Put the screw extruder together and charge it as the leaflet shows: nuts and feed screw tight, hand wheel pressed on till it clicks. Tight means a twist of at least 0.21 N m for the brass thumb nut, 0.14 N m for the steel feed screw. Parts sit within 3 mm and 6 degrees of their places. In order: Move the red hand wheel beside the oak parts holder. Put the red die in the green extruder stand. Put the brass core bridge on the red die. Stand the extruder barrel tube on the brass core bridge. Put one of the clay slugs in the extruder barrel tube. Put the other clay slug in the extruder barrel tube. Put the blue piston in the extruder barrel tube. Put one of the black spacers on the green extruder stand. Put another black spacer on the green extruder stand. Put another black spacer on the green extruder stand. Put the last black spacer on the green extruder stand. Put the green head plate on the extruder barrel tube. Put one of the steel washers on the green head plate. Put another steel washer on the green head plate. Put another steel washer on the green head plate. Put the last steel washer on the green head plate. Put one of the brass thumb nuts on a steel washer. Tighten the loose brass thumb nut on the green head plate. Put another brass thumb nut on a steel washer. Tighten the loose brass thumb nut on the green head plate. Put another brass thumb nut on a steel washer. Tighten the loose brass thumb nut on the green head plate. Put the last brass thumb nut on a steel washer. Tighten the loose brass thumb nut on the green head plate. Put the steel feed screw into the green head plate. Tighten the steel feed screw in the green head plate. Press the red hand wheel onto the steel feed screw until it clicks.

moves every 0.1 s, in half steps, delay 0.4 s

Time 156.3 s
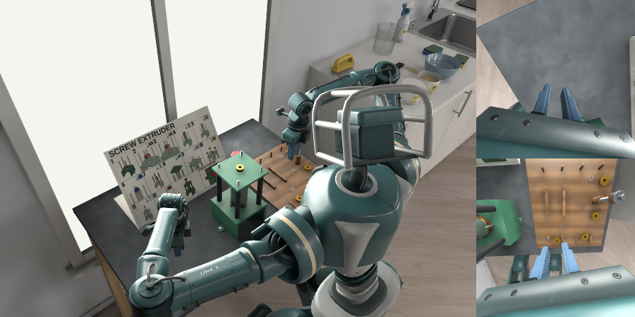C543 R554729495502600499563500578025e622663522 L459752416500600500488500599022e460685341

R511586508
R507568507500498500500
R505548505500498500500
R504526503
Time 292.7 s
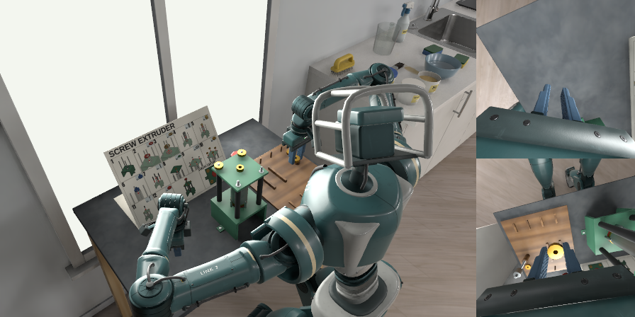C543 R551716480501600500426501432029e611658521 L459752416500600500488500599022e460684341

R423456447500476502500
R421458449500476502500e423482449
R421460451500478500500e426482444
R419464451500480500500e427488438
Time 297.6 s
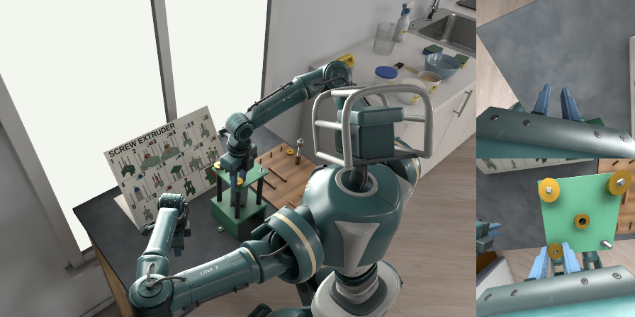C543 R505710448501600500581499558027e569636481 L459752416500600500488500599022e460685341

R502502500500602500500
R502502502500562500500
R502502502502522500500
hold
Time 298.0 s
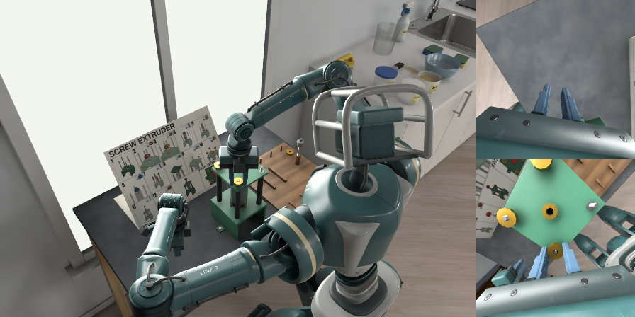C543 R505710448501600500598499479027e569637481 L459752416500600500488500599022e460685341

hold
R500502502500498500514
R502502502500498500511
R500500500
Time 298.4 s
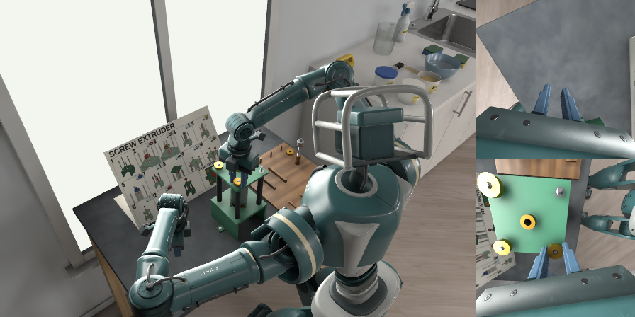C543 R505710448501600500583499444027e570635479 L459752416500600500488500599022e460685341

hold
R500498498502492500500
R500500500500456500500
R500502500500418500500e492520527
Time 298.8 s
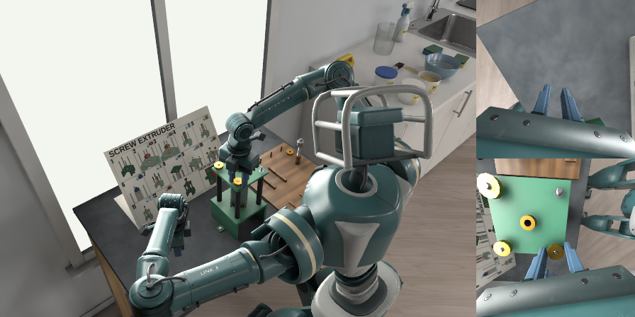C543 R505710448501600499583499444038e570635480 L459752416500600500488500599022e460685341

R500500502500400500500
R500500500500396500500e489528529
R500502500500398498500
R500500500500396498500
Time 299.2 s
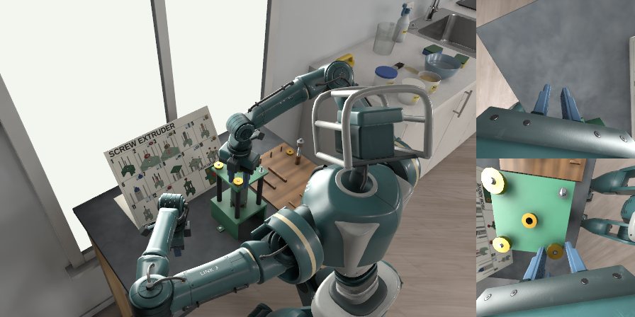C543 R505710448501600500593499464038e569637482 L459752416500600500488500599022e460685341

R500500500500396500500e491528521
R500500500500398500500
R500500500500396498500
R500500500500396498500e490528515
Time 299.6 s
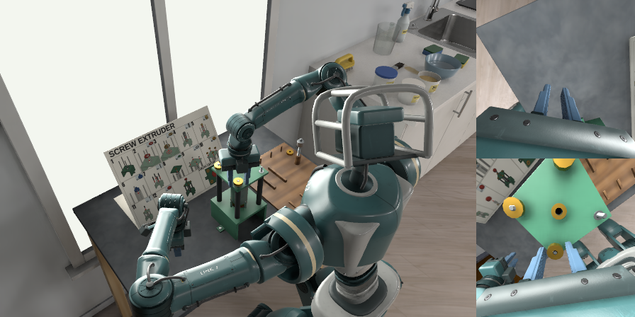C543 R505710448501600500595499531038e567642487 L459752416500600500488500599022e460685341

R500502500500396500500
R500500500500396500500
R500500500500398498500e493524509
R500500500500396498500
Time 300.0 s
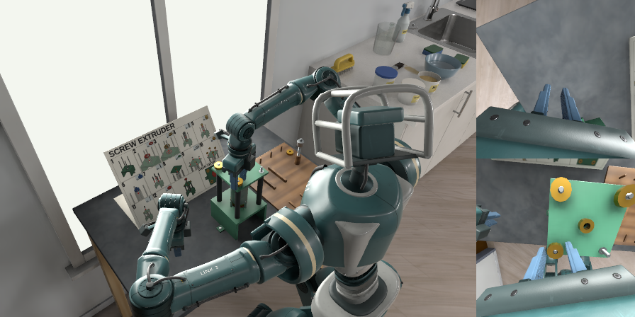C543 R505710448501600500545500589038e565649492 L459752416500600500488500599022e460685341

R500500500500396500500
R500500500500396500500e493522509
R500502500500396500500
R500502498500396500500
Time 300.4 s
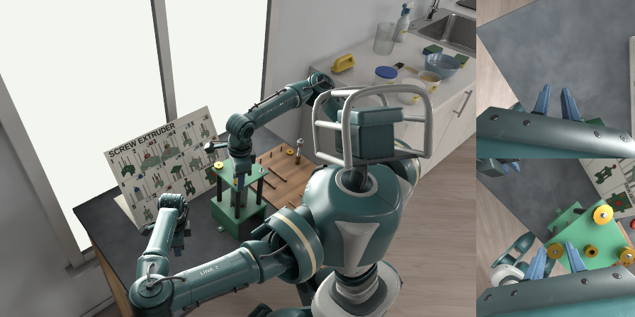C543 R505710448501600500460500592038e563657495 L459752416500600500488500599022e460685341

R500500500500396500500e493520503
R500500500500396500500
R500500500500396498500
R500500500500396500500e494516501
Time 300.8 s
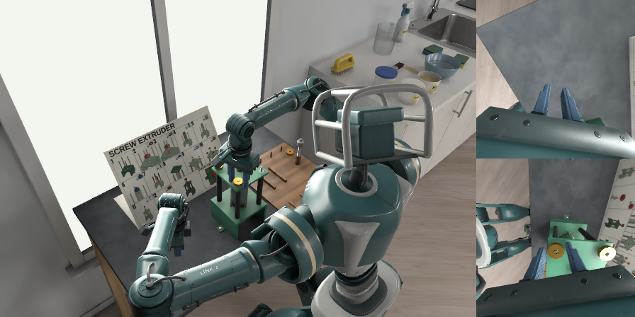C543 R505710448501600500407501536038e561662497 L459752416500600500488500599022e460684341

R500500500500398500500
R500500500500398500500
R500500500500396500500
R500500500500396500500e496506499
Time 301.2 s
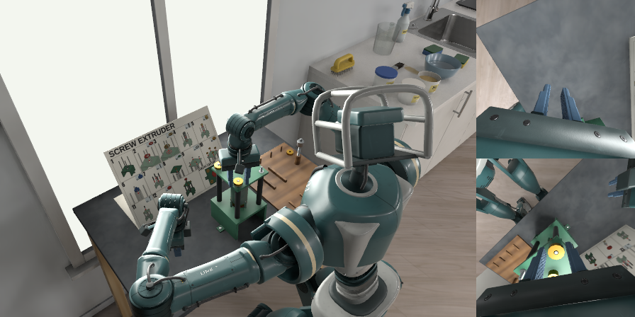C543 R505710448501600500409501459038e560666498 L459752416500600500488500599022e460685341

R500500500500396500500e504484499
R500500500500404500500
R500500500500440500500
R500500500500478500500
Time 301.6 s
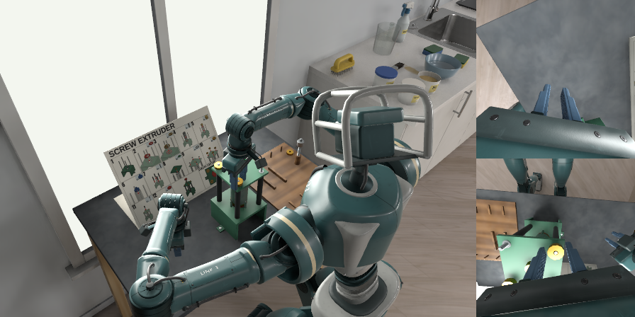C543 R505710448501600500464500407038e559670498 L459752416500600500488500599022e460685341

R500500500
R500500500500500500462
hold
hold
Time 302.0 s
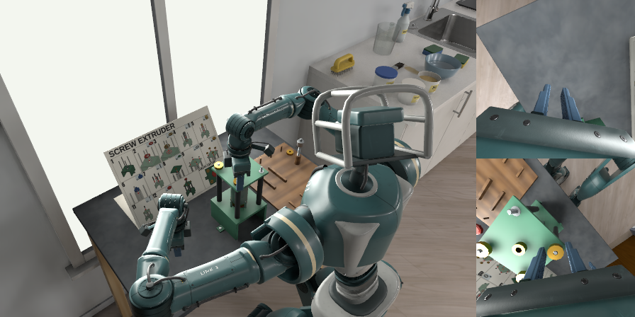C543 R505710448501600500519500402038e559669498 L459752416500600500488500599022e460685341

hold
hold
hold
R500500500500508500500
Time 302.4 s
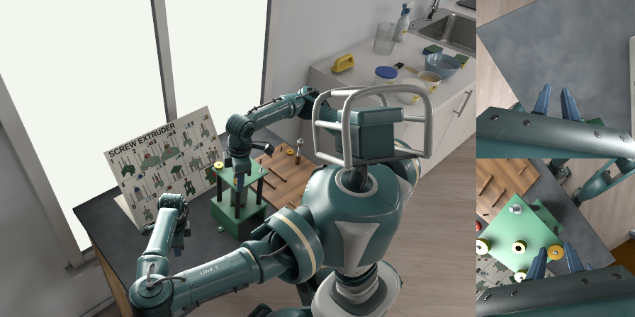C543 R505710448501600500520500402028e559669498 L459752416500600500488500599022e460685341

R500500500500544500500e504486499
R500500500500584500500
R500500500500602500500
R500500500500604500500e507478497
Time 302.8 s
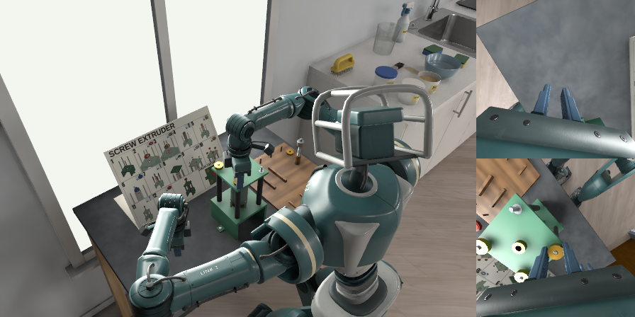C543 R505710448501600500517500402027e559669498 L459752416500600500488500599022e460685341

R500500500500602500500
R500500500500602500500
R500500502502604500500e507478495
R500500502502604500500
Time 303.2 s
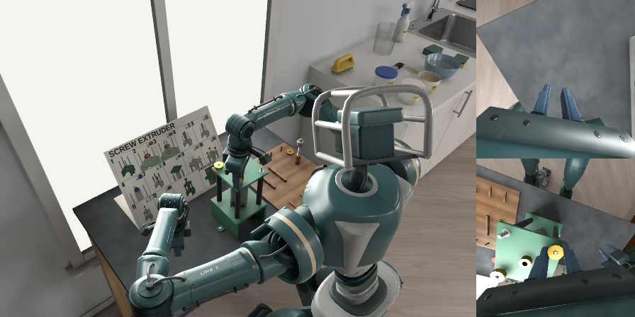C543 R505710448501600500459500409027e560667498 L459752416500600500488500599022e460685341

R500500502502606500500
R500500502502604500500e509474493
R500500502502604500500
R502500502502604500500e509472491
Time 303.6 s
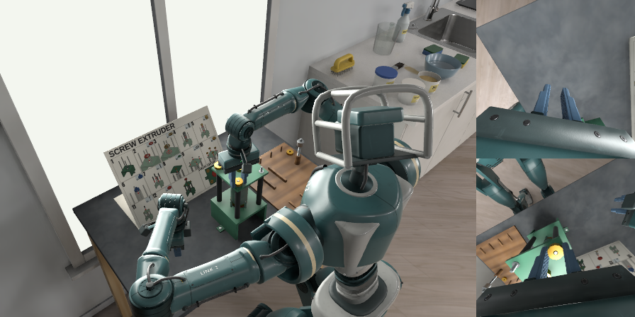C543 R505710448501600500407501464027e561662497 L459752416500600500488500599022e460685341

R502500502502604502500
R502500502502604500500e510470487
R502500502500604500500
R502500502500604500500e511470483
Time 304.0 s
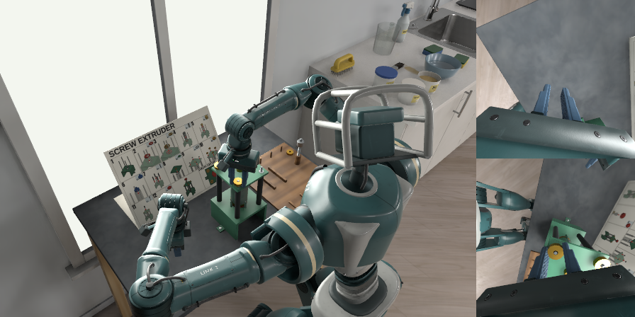C543 R505710448501600500413501550027e563656495 L459752416500600500488500599022e460685341

R502500502502604500500
R502500500502604500500
R502500500500604500500e509468479
R502500500500604500500
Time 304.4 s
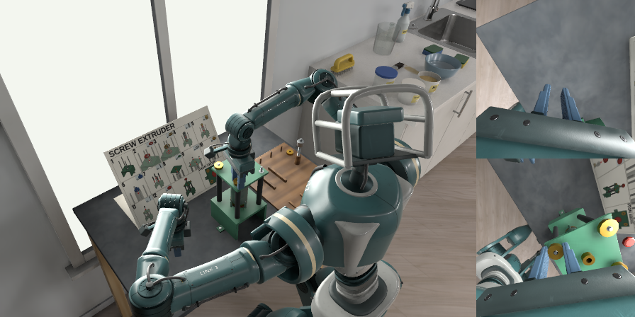C543 R505710448501600499474501597027e565649492 L459752416500600500488500599022e460685341

R502500500502604500500e510468473
R502500500502602500500
R502500500500604500500e511468467
R502500500500604500500e508476475
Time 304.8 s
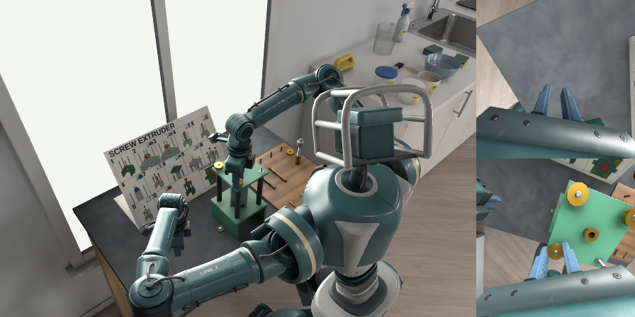C543 R505710448501600500550500587027e567643488 L459752416500600500488500599022e460684341

R502500500502604500500e504486485
R502500500502604500500e501494494
R502500500502604500500
R500500500500596500500
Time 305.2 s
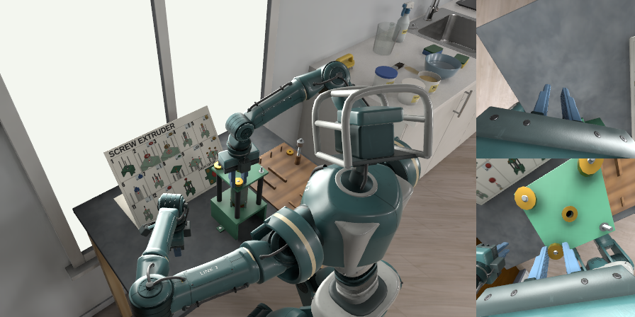C543 R505710448501600500596499526027e569637482 L459752416500600500488500599022e460685341

R500500500500560500500
hold
hold
hold
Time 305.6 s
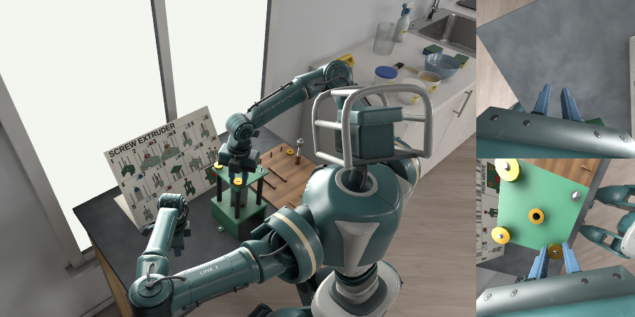C543 R505710448501600500592499460027e569636481 L459752416500600500488500599022e460684341

R500500500502500500515
R500500500500500500511
R500500500500500500500
hold
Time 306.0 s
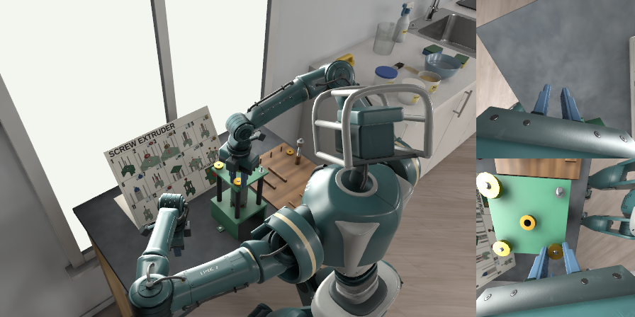C543 R505710448501600500583499444027e570634479 L459752416500600500488500599022e460684341

R500500500500476500500
R500500500500434500500e497516520
R500500500500406500500
R500500500500398500500
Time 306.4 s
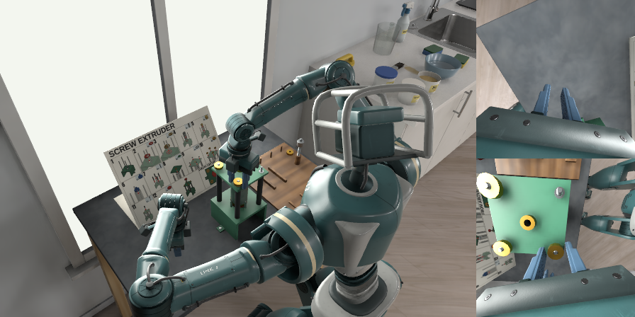C543 R505710448501600500583499444038e570634478 L459752416500600500488500599022e460684341

R500500500500398500500e491528531
R500500500500398498500
R500500500500396498500e490528523
R500502500500396500500
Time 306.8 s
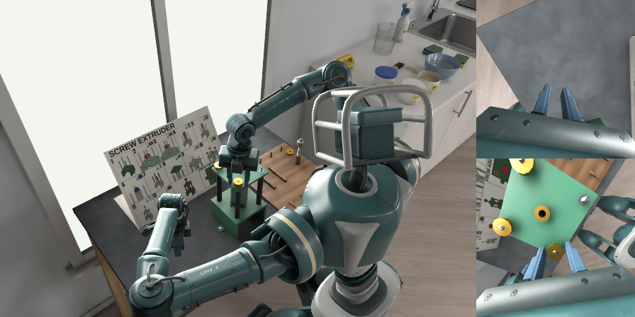C543 R505710448500600500600500503038e569639484 L459752416500600500488500599022e460685341

R500502500500396500500
R500500500500396498500e489528517
R500500500500396498500
R500500500500396500500
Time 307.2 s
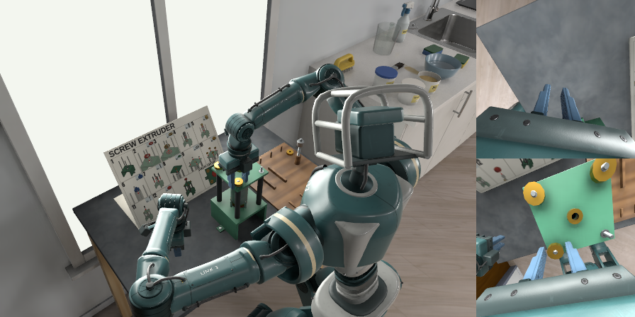C543 R505710448501600500576499565038e567644488 L459752416500600500488500599022e460685341

R500500500500396500500e492526513
R500500500500396498500
R500500500500398498500e491524507
R500500500500396500500
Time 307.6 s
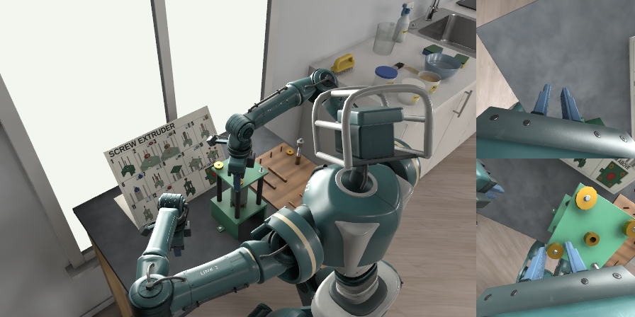C543 R505710448501600500498500600038e564653494 L459752416500600500488500599022e460685341

R500500500500396500500
R500502500500396500500e493520507
R500502500500396500500
R500500500500396500500
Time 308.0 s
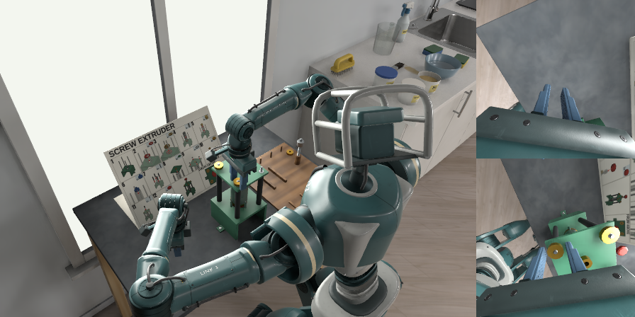C543 R505710448501600500428501569038e563658496 L459752416500600500488500599022e460685341

R500500500500396498500e493520503
R500500498500396498500
R500500498500396500500
R500500500500398500500e495518503
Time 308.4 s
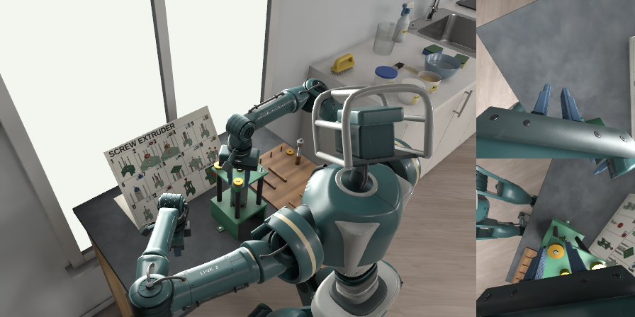C543 R505710448500600500400500498038e561663498 L459752416500600500488500599022e460684341

R500500500500396500500
R500500500500396500500
R500500500500396500500e498514502
R500500500500396500500
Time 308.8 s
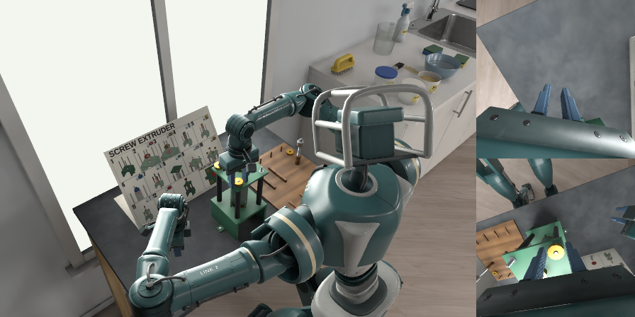C543 R505710448501600500431501428038e559667498 L459752416500600500488500599022e460684341

R500500500500420500500
R500500500500462500500
R500500500
hold
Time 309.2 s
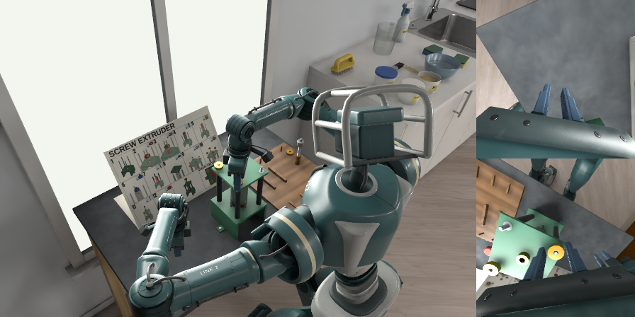C543 R505710448501600500503500400038e558671498 L459752416500600500488500599022e460685341

R500502500500500500462
hold
R500500500
hold
